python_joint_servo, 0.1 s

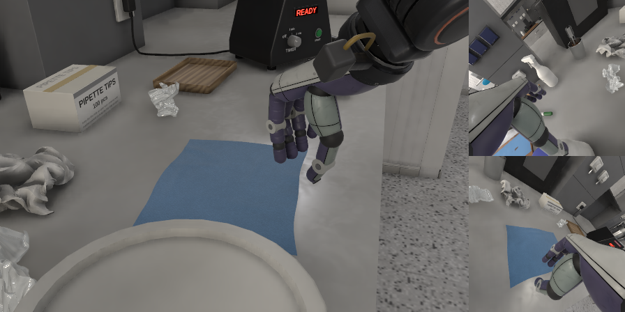R joints 26 116 -41 129 54 -51 86, 383 -490 103, 3 -3 -100, 79 -61 4, 32, tips 15 23 122, 21 70 123, 4 70 123, -12 71 120, -28 73 108. L joints 96 8 -74 88 56 -98 73, 566 -95 226, 0 0 -100, -100 0 0, 93, tips 15 10 122, 21 -103 119, 4 -105 123, -13 -106 119, -28 -102 98. Torso joints 404. Camera 320 -94 326, 28 -83 -48, -95 -31 -2
right.servo_j([0.448, 2.016, -0.715, 2.245, 0.951, -0.890, 1.496])
right.gripper.move(0.032)
right.move_thumb(0.015, 0.023, 0.122)
right.move_index(0.021, 0.070, 0.123)
right.move_middle(0.004, 0.070, 0.123)
right.move_ring(-0.012, 0.071, 0.120)
right.move_little(-0.028, 0.073, 0.108)
left.servo_j([1.683, 0.139, -1.291, 1.532, 0.973, -1.704, 1.267])
left.gripper.move(0.093)
left.move_thumb(0.015, 0.010, 0.122)
left.move_index(0.021, -0.103, 0.119)
left.move_middle(0.004, -0.105, 0.123)
left.move_ring(-0.013, -0.106, 0.119)
left.move_little(-0.028, -0.102, 0.098)
torso.move(0.404)

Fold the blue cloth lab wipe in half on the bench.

right.servo_j([0.448, 2.015, -0.716, 2.246, 0.946, -0.889, 1.497])
right.gripper.move(0.024)
right.move_thumb(0.015, 0.025, 0.122)
right.move_index(0.021, 0.071, 0.123)
right.move_middle(0.004, 0.069, 0.123)
